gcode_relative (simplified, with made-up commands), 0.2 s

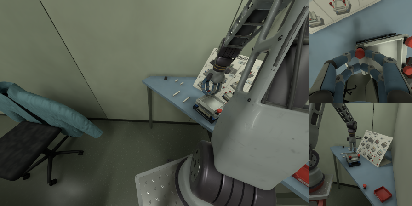R 671 -296 113, 0 0 -100, -100 -7 0, 19, tips 18 -18 147, 18 17 146, -18 6 142, -18 -6 143. Base. Camera 307 166 527, 66 -21 -73, -30 -95 0

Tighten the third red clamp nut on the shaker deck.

G91 G1 X7.6 Y-2.1 Z-0.8 A0.3 B0.0 C-21.6 S4.7
